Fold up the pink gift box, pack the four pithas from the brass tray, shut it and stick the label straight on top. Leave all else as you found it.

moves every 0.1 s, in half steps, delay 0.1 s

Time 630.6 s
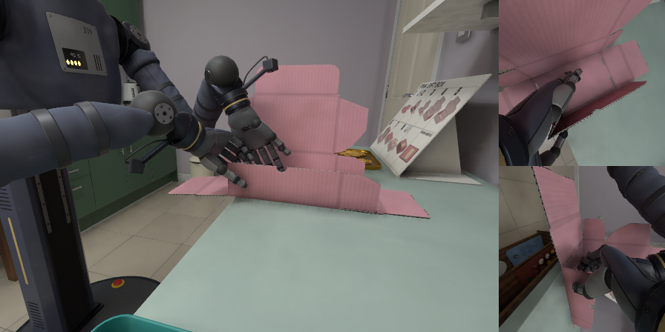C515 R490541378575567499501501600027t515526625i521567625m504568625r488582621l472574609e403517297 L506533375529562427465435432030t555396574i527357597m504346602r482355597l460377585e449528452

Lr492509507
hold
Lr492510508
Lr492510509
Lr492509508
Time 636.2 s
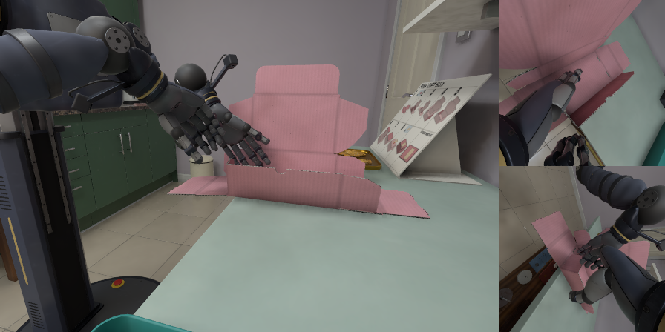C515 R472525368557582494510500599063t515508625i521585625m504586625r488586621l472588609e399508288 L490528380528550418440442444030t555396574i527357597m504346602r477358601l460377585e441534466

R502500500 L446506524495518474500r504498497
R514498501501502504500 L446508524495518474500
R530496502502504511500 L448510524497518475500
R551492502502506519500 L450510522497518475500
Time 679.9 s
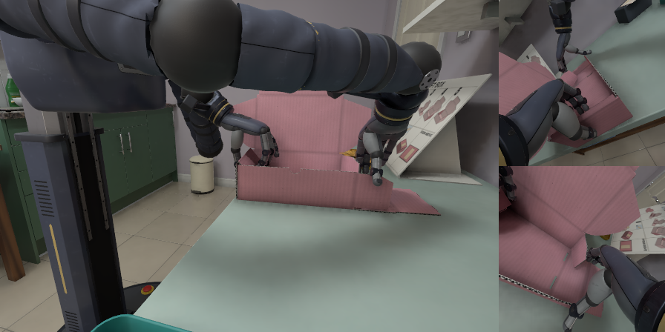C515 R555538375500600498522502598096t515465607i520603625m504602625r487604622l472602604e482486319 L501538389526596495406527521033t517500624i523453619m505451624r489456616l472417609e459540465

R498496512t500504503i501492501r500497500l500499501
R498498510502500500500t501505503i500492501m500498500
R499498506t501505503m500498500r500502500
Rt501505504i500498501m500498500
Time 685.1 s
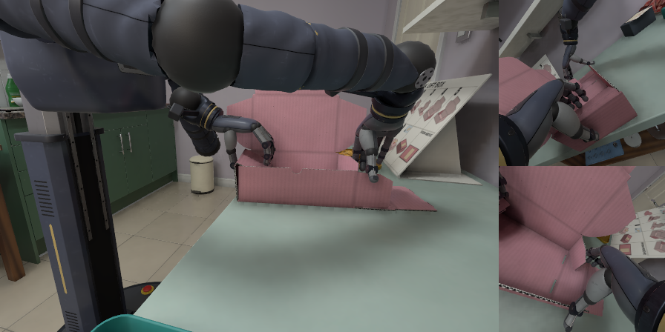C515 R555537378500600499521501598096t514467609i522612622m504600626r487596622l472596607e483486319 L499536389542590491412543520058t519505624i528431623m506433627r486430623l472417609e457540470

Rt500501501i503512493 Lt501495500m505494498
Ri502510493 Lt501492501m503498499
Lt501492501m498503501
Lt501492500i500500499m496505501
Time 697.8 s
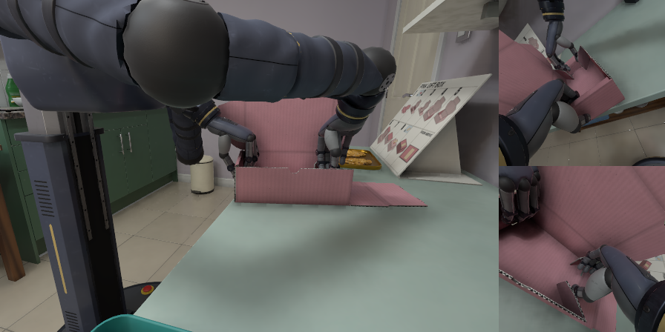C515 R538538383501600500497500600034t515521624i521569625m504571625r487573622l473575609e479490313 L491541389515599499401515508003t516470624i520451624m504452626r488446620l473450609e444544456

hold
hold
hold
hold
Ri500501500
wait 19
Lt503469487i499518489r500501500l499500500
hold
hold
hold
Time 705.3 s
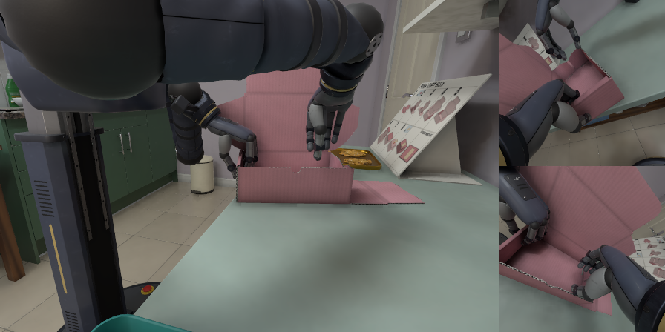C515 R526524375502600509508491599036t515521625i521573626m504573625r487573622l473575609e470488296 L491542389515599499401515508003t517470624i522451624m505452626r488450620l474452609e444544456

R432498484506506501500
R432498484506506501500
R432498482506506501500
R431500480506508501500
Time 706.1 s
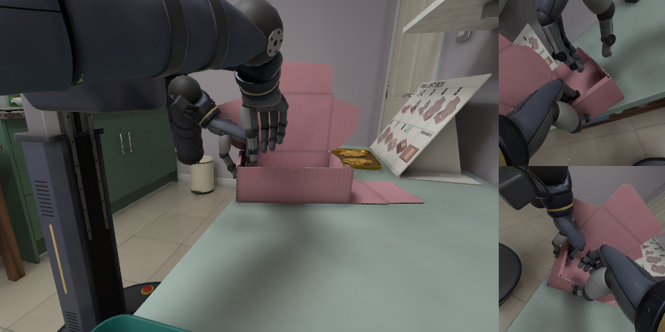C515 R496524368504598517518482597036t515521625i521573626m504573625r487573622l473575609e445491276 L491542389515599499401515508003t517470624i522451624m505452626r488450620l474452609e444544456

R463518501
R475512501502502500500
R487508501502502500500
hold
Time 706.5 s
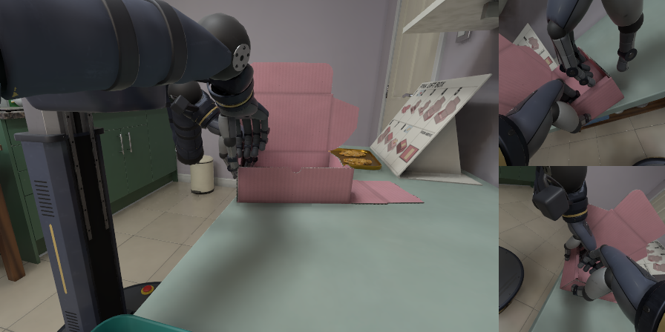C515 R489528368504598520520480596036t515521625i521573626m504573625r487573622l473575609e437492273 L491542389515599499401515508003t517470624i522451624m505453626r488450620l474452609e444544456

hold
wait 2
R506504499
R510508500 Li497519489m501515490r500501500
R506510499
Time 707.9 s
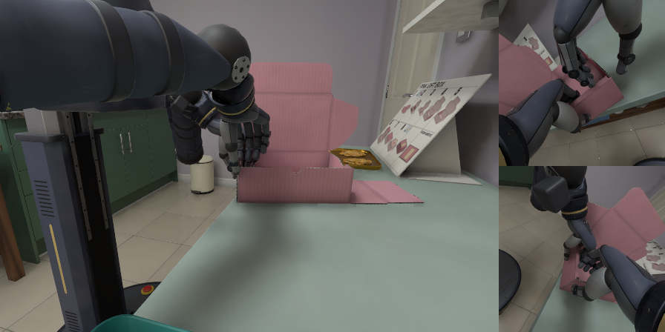C515 R490529369505597523521477595036t515521625i521572625m504573625r487573622l473575609e436493273 L491542389516599499402516508003t517469624i521451624m504452626r488451620l474452609e444544456

L502506500t500478493i498515492m501511493
Lt500482495i499512494m501510494r499499500
Lt500485496i499510496m501509495
Ri500501501 Lt500486496i498508497r500499501
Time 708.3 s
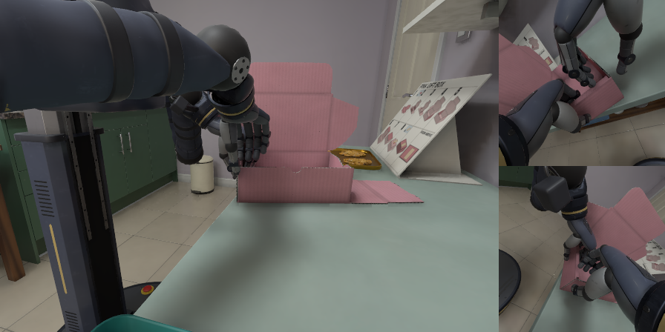C515 R490529369505597523521476595036t515521625i521572625m504573625r487573622l473575609e436493273 L491542389516599499402516508004t517470624i525451624m503453625r488450620l474452609e444544456

R500524498 Lt499487496i495506497r500499501
Lt499489497i498506497
R500522498 Ll501500500
Lt499490498i499505498
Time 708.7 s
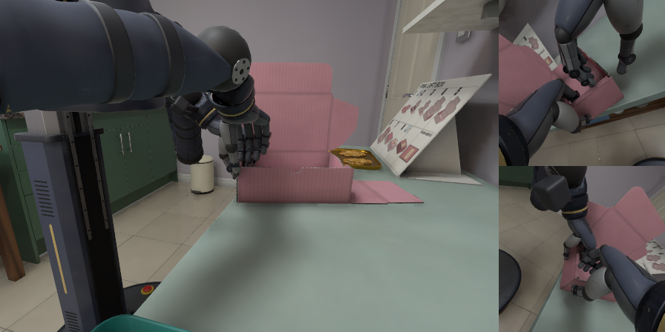C515 R490530369505597523521477595036t515521625i521572625m504573625r487573622l473575609e436493273 L491542389515599499402515508004t517470624i521450624m508452626r488449621l474452609e444544456

Lm497509495
Lt499491498m497508495
R500524498 Li500505498
R500526500 Lm500508496
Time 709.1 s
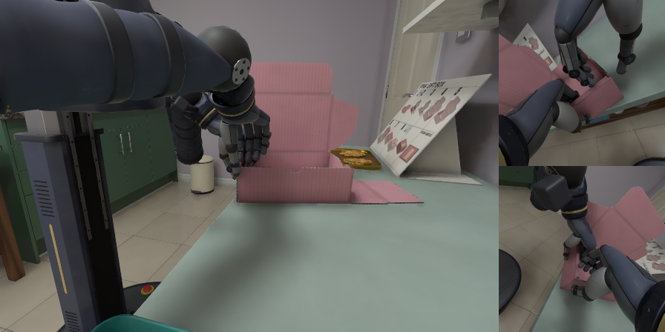C515 R490530369505597523521477595037t515521625i521573625m504573625r487573622l473575609e436493273 L491542389516599499402516508005t516470624i520450624m505452626r488449621l474451609e444544456

R500528500 Lm500507496l500500499
R500532500
Ri501501502 Ll499500500
hold
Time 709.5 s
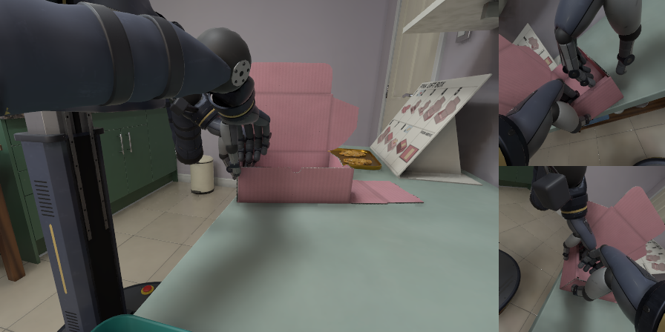C515 R490530369506597523521476595036t515521625i521572625m504573625r487573622l473575609e436494273 L491542389516599499402516508005t516470624i521450624m503451626r488449621l474451608e444544457

hold
R498518498 Lt501483495i499510495m502510494r500501500
R498506498i500502501 Lt502471489i499516492m502513492r500503499l501502499
R498494498 Lt503467486i498518490m502515491l500501500
R497482495 Lt503466485i499519490m500516490r501503499
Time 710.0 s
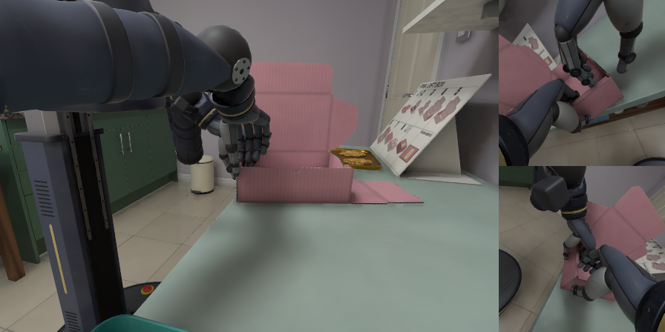C515 R490529368505597522521477595037t515521625i521573626m504573625r487573622l473575609e436493273 L491542389515599499401515508004t516470624i520450624m505452626r488450621l473451609e444544456

R489478483500502498500i500500499 L502500500
R478484469504506499500i500499499 L502496500m502515491l500501500
R465486454509512498500 L503496505500504500500t502467486
R457482442511514496500 L504498509500510500500
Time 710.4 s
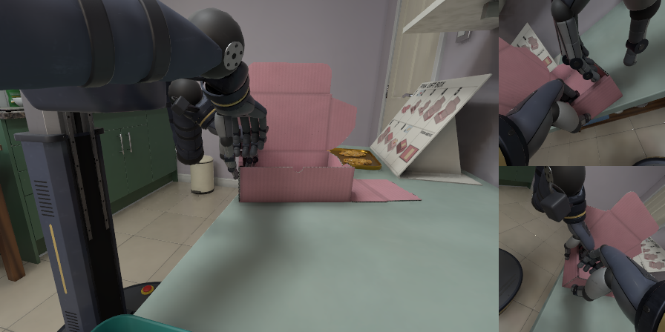C515 R488526365505597522523477595037t515521625i521573626m504573625r487573622l473575609e431490270 L491542389515599499401515508003t517469624i521450624m504452626r488452620l473452609e444544456

R452488443513516495500 L505498517500518500500
R453496451515518495500 L506498522500522500500i498521489e516492550
R450510463518518493500 L509500526500528500500
R452522474518520490500 L510500529500532502500
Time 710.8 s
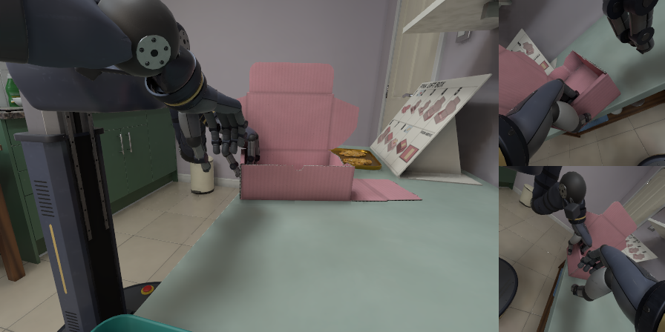C515 R478523353513594531533467588037t515521625i521573626m504573625r487573622l473575609e408479263 L492541392514599497403515520003t518468624i521449625m503453626r489453620l473452609e446543463

R461522482516518491500 L509500524502528502500
R468518485512514492500 L509500518500520500500
R474516487509510494500 L509500514500518500500t500468486i498521488
R474516488509510494500 L509502514500518502500
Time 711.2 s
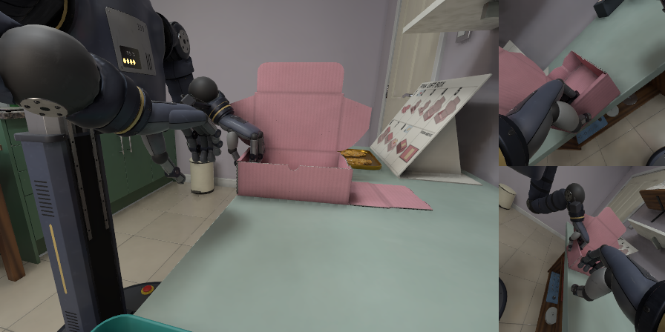C515 R469527349524589539541454579037t515521625i521573626m504573625r487573622l473575609e394467263 L494541397513599495409514539003t518469624i521449625m503453626r489453620l473452609e450540476

R474516488509510494500 L510500512500518502500
R474516488509510494500 L507500514500516500500
R476514489509512494500 L507500514500516500500
R474516488511512494500 L510500512502518500500
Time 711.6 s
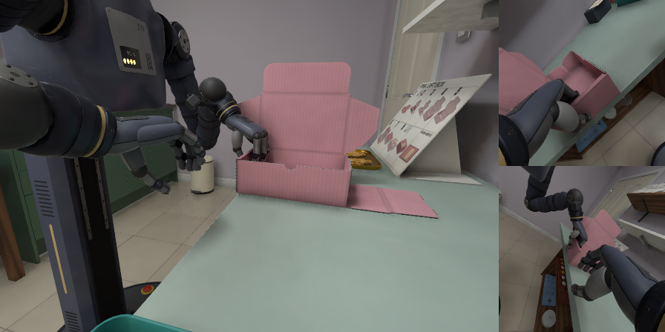C515 R464530347530585543545447572037t515521625i521573626m504573625r487573622l473575609e389461264 L496542400511599493415513550003t518469624i521450625m504453626r489453620l473452609e452537484

R464522485514516491500 L517500516502526500500
R457530483519520488500 L522498521500532502500t499468486i498522488
R466540489519522486500 L524498523500534502500
R481550502518520483500 L526500522502534502500
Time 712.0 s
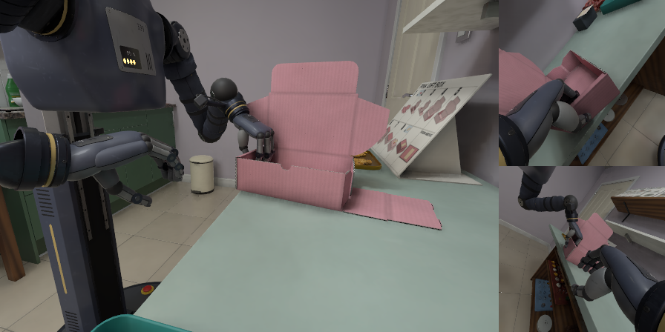C515 R456534344542577548550436559037t515521625i521573626m504573625r487573622l473575609e386459264 L500541404509599492425512566003t518469624i521450624m504453626r489453620l473452609e457531494

R493560513516518481500 L527502520502534502500
R500566520517516479500 L527502518502534500500
R505568527517516477500e557614512 L529500518502534500500
R508568532517516477500 L529498516500534502500t498468486m502513491
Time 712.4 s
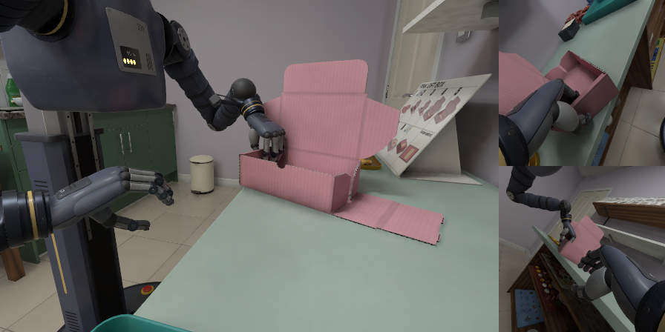C515 R455546346559563551547422543037t515521625i521573626m504573625r487573622l473575609e394476264 L505542408506600492445510583003t518469624i521450625m504453625r489453620l473452609e463521504

R508566530515516479500 L530500514500534502500
R507566528517516479500 L532502513502536500500
R507566526517516479500 L531500508502536500500
R511564527517516479500 L531498506502534500500
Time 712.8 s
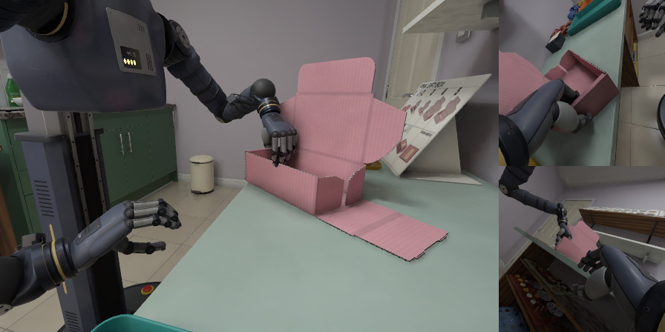C515 R457560352574545550536411527037t515521625i521573626m504573625r487573622l473575609e404501271 L512542411503600492468509594003t518469624i521450625m504453625r489453620l473452609e470513508

R519550528514518480500 L531500506502534500500t497469486i498522487
R527532530510516484500 L532500504502534500500
R527518526506512489500 L532498503502534500500
R523510519504510493500e514528529 L533498499502536500500
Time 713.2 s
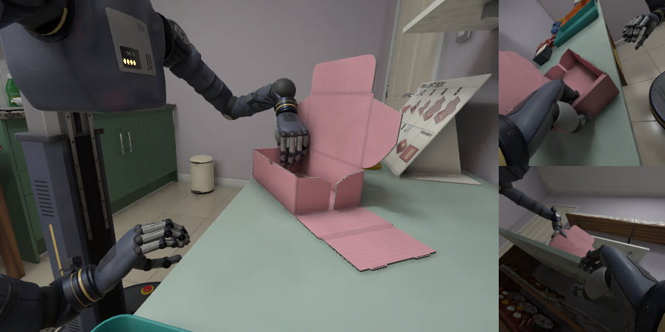C515 R461570358586528544524404513037t515521625i521573626m504573625r487573622l473575609e407520284 L519542412500600493493507599003t517469624i521450624m504453625r489453620l473452609e477511505

R513504509 L533500497502536500500
L532502494502534498500
L530502494502534498500
L530500494502534498500
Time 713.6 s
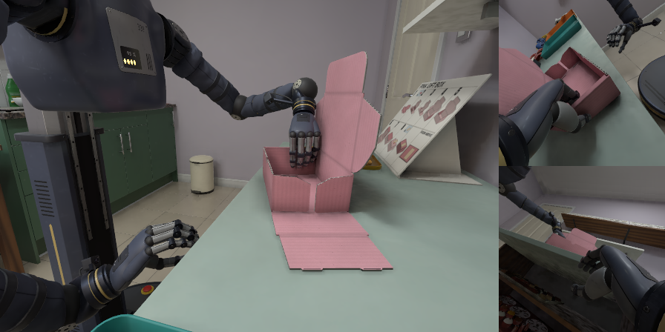C515 R465572360588524540522403510037t515521625i521573626m504573625r487573622l473575609e409523288 L526542412499600494519506598003t517470624i521451624m504453625r489453620l473452609e485510497

L531500490502534498500
L529500486502534498500
L529498486502534498500
L528498483502534498500
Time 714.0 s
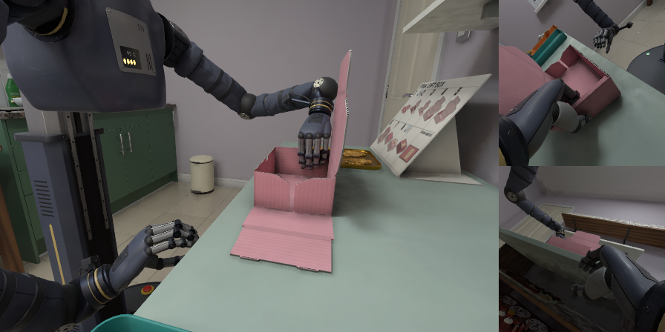C515 R464572360588524540522403510037t515521625i521573626m504573625r487573622l473575609e409523288 L533542410498600496544504590003t517470624i521451624m504453625r489453620l473452609e494508487

L528500483502534498500
L526500483502536498500
L524498481502536498500
L523498478502534498500
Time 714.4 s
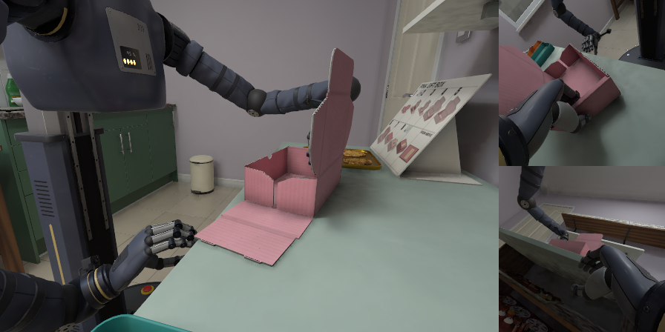C515 R464572360588524540522403510037t515521625i521573626m504573625r487573622l473575609e409523288 L539542406498600498566503575003t517470624i521451624m504453625r489453620l473452609e501504475

L521498478500534498500
L519498477500534498500
L517500479502532498500
L514500480503528496500
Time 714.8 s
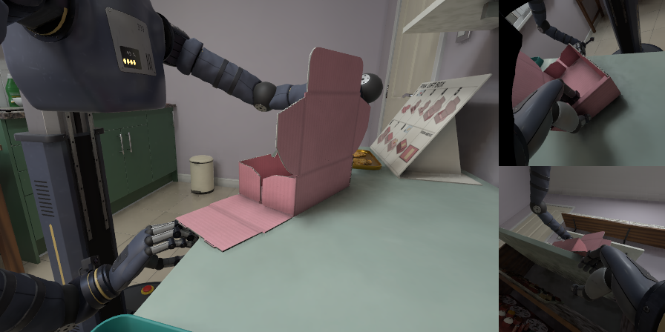C515 R464572360588524540522403510037t515521625i521573626m504573625r487573622l473575609e409523288 L543542401498600499583502555003t517470624i521451624m504453625r489453620l473452609e507499461

L510500482500524498500
L508500483500520498500t497467487i498521488m501512493
L505500487500514498500
L504500493500510498500e507484485
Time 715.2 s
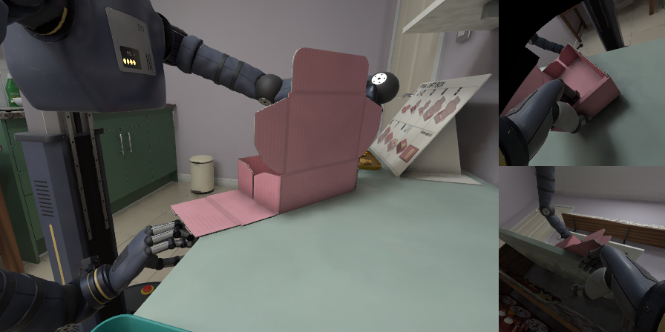C515 R464572360588524540522403510037t515521625i521573626m504573625r487573622l473575609e409523288 L546542397499600500592501539003t516470624i521451624m504453625r489453620l473452609e510494450

hold
L502498500
hold
Lt499466485
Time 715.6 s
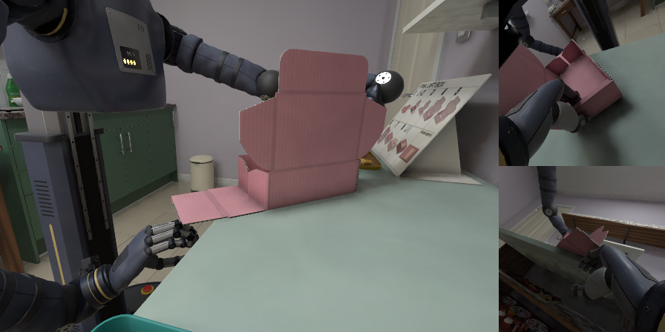C515 R464572360588524540522403510037t515521625i521573626m504573625r487573622l473575609e409523288 L546542396500600500594500535003t515471624i521452624m505453626r489453620l473452609e510492449

Rt500497499i500503500m500504500r500503500l500503500 Lt498474491i499516491m500510494
Rt500492499i500508500m500508500r500508500l500506500 Lt499491498i500505498m500503499
Ri500507500 L498498500t500501500i500499500m500499500r500499500l500499500
R498498498t500495500l500505500 L497486504500498500500t500502500i500498500m500498500r500498500l500498500
R499496496 L495472505500492500500t500503500i500497500m500497500r500496500l500496500
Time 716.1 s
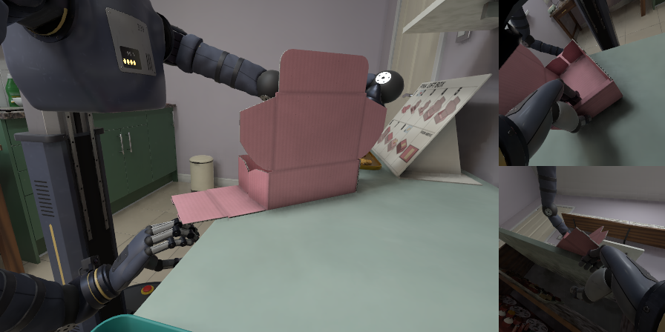C515 R464572360588524540522403510049t515515624i521579626m504579625r487580622l473580609e409523288 L546542396500600500594500535006t516472625i521451624m505452626r489453620l473452609e510492449

R498494498500498500500 L493458507500482498500t500503500i500496500m500496500r500495500l499495500e504492540
R498494498 L491450506503474496500t499509499i501484501m500480500r500483501l499481501e504486552
L490446508502470498500t499514499i500479501m500476501r500479501l498476501
L488450508500470498500t500520500i500476502m499470500r499470501l500472501
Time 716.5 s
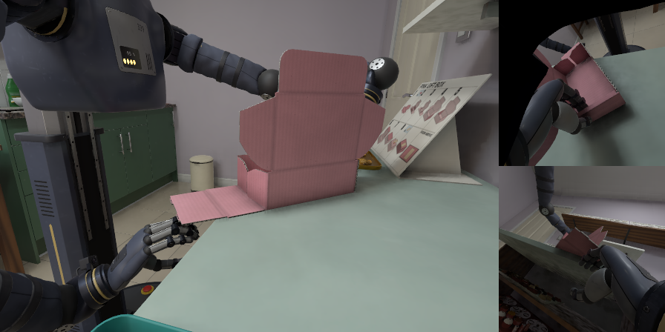C515 R464571359588524541522403511052t515513624i521580626m504581625r487581622l473583609e409522287 L545533397502600501589498546017t515477625i521445624m505445626r489445620l472444609e511490457

L488466508500470498500t500523500i500471501m499474499r499470501l500473498
L486484507502470498500t501522500i500470501m499474499r500477501l498475495
R500498500 L484494507502470498500t500515499i500477499m499477499r500480500l501480493e490508541
L482498507502470498500t500509498l501487494
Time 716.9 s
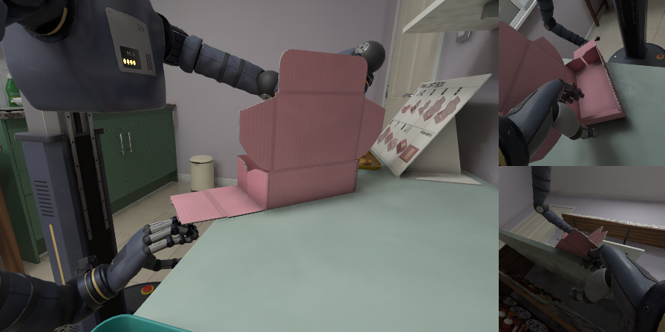C515 R464571359588524541522403511052t515513624i521580626m504581625r487581622l473583609e409522287 L542526399503600503576496565079t515503625i521409626m504409626r488409622l471408608e510491466

L482500509502470498500i500494498r500491499
L482500509502470498500i500497499r500494499
L484498507502470498500
L484498507502470498500
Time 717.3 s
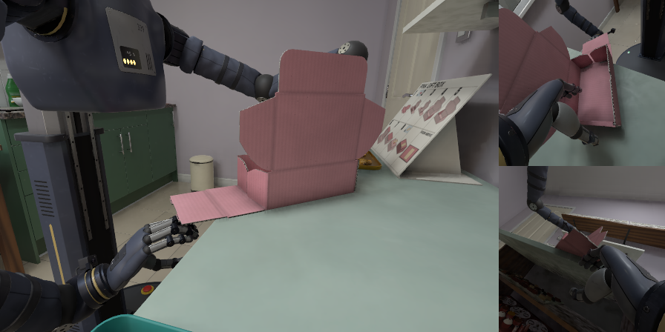C515 R464570359588524541522403511052t515513624i521580626m504581625r487581622l473583609e409522287 L539525401504600506559493580096t515512623i521397625m504394625r488395621l472396602e507493475

L482496507502470498500
L484498509502470498500
L484498507502470498500
L482498507502470498500
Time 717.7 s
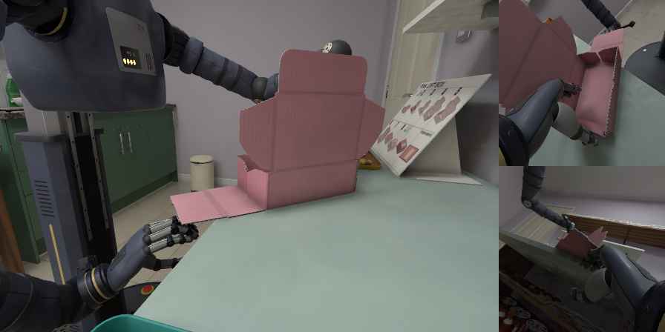C515 R464570359588524541522403511052t515513624i521580626m504581625r487581622l473583609e409522287 L535525403503600509539491592096t515512623i521394624m504394625r488393621l472395602e504495482

L482500507502470500500
L483502505502470500500
L483504505502472500500
L483506505504472501500
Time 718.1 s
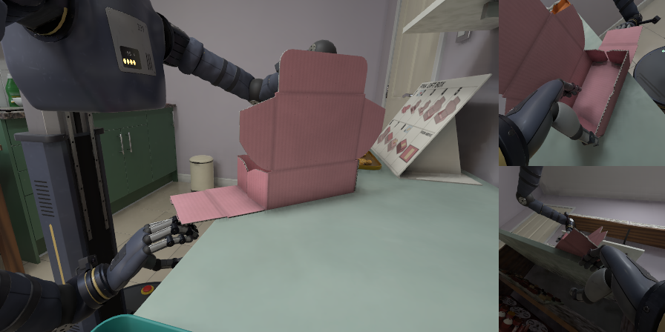C515 R464570359588524541522403511052t515513624i521580626m504581625r487581622l473583609e409522287 L531525404501599511517489598096t515512623i521394624m504394625r488393621l472395602e501496488

L483506505504470499500
L481508502504470499500
L481506502504470501500
L483506503504470501500
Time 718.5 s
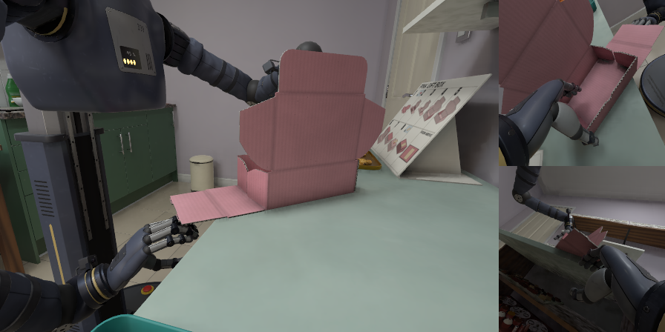C515 R464570359588524541522403511052t515513624i521580626m504581625r487581622l473583609e409522287 L527526405499599514494486599096t515512623i521394624m504394625r488393621l472395602e498497491

L483506505504470501500
L483508505502470500500
L485522503502474500500
L489538502502480500500
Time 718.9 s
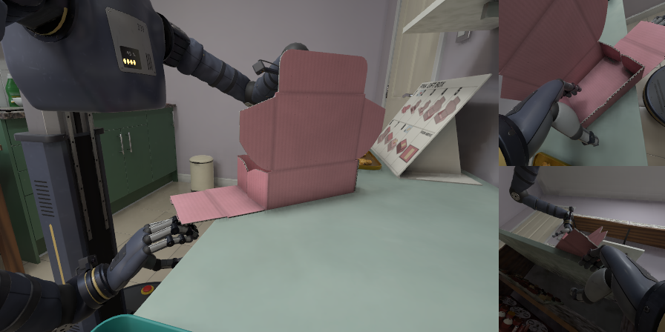C515 R464570359588524541522403511052t515513624i521580626m504581625r487581622l473583609e409522287 L523528406495599516472484595096t515512623i521394624m504394625r488393621l472395602e496498494

L492550500502484500500
L496552499500488500500
L496544497500492500500
L496532497
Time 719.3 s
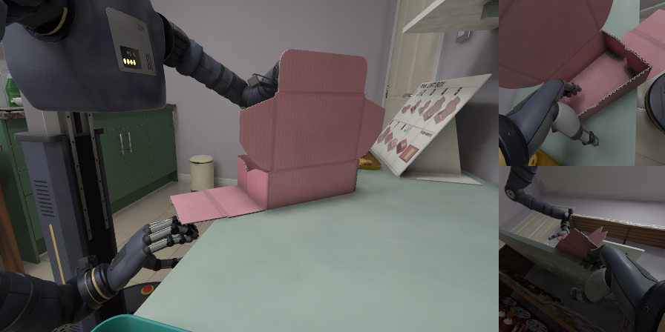C515 R464570359588524541522403511052t515513624i521580626m504581625r487581622l473583609e409522287 L522537406493598516460483590096t515512623i521394624m504394625r488393621l472395602e493502495

L498516498500498500500
hold
hold
hold
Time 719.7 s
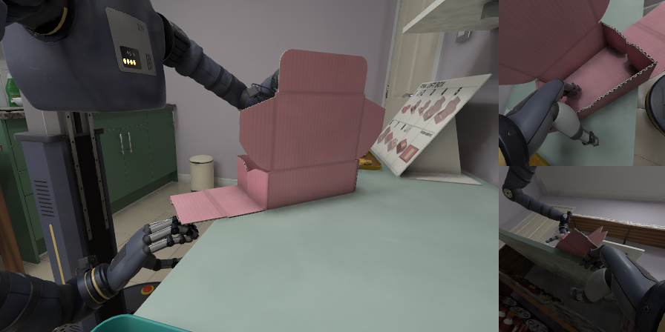C515 R464570359588524541522403511052t515513624i521580626m504581625r487581622l473583609e409522287 L521542406492598516458482589096t515512623i521394624m504394625r488393621l472395602e492504495

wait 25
L500506502
L500514502500498498500
L499518504
L497518504
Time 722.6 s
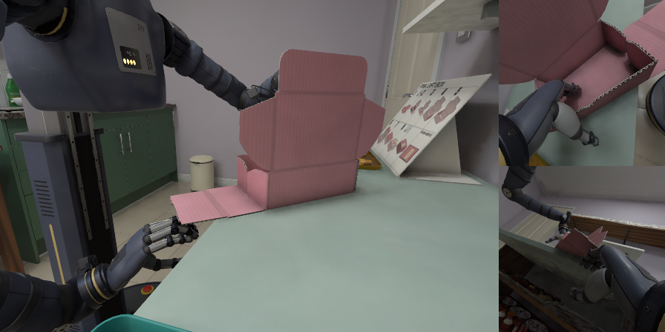C515 R464570359588524541522403511052t515513624i521580626m504581625r487581622l473583609e409522287 L521543406493598516457483589096t515512623i521394624m504394625r488393621l472395602e491504495

R500492500 L497518504
R500482500 L497522504
R502472498500500502500 L497520504502498502500
R504464499500498502500 Lm501498501
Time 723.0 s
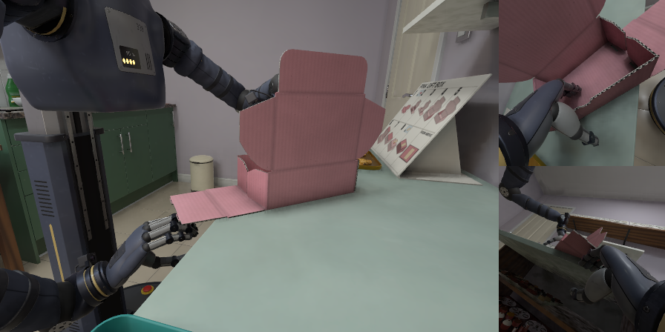C515 R464568359588524541522403511052t515513624i521580626m504581625r487581622l473583609e408521286 L521545406494599514457485589096t515512623i521394624m503395624r488393621l472395602e490505496

R504460499500498502500
R504460501500498502500
R504462501
R504462501500500502500 Lm501497502
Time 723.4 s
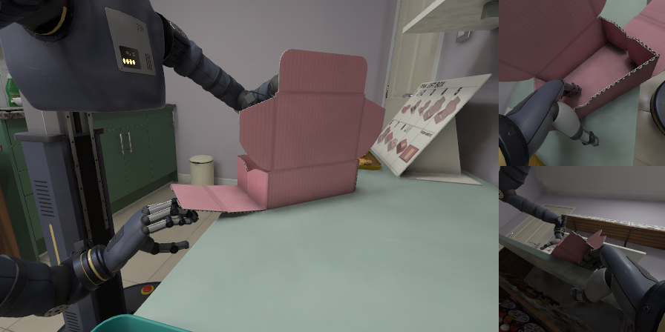C515 R464560359587526542523403511052t515513624i521580626m504580625r487581622l473583609e407516281 L521545406495599513456487589096t515512623i521394624m504395624r488393621l472395602e489505497

R505460503499500504500
R505460503499500504500e500474482 L497518504
R508462502499500504500
R510464502497500504500 Lm500496501
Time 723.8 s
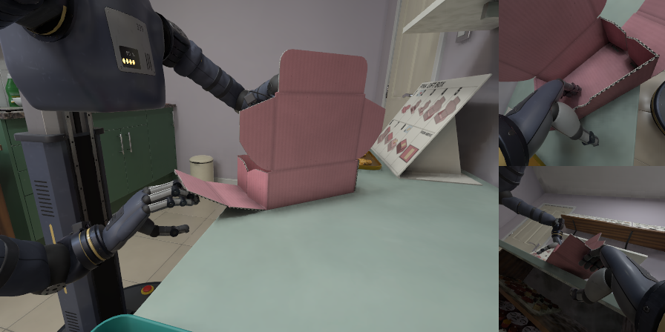C515 R465552360586528542525404512052t515513624i521580626m504580625r487581622l473583609e406511277 L521545406495599512456487589096t515512623i521394624m504395625r488393621l472395602e489505497

R513464505497500504500m500501501
R517464508499500504500
R517468508499500504500 Lm501495500
R515472505499500504500
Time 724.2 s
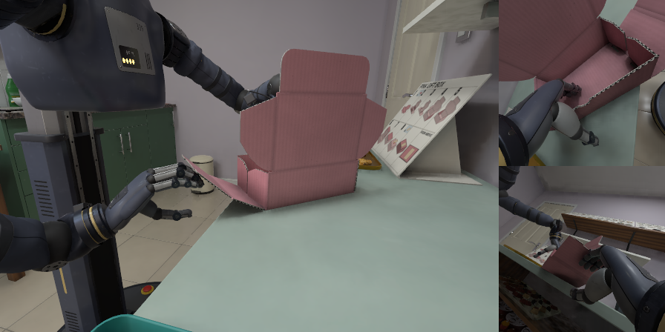C515 R467544361586531541528405514051t515513624i521580626m504579626r487581622l473583609e405506274 L521545406495599512456487589096t515512623i521394624m504395626r488393621l472395602e489505497

R512478502499500504500
R508484502 Lm501495500
Rm500502500 Lm501494500
hold
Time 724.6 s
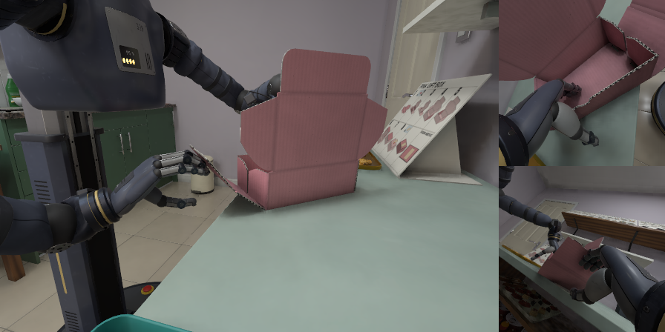C515 R469539362585534541531406514052t515513624i521580626m504579626r487581622l473583609e405504273 L521545406495599512456487589096t515512623i521394624m504395625r488393621l472395602e489505497

hold
Rm499502499
hold
R506502499 Lm500494500
Rm500502500
hold
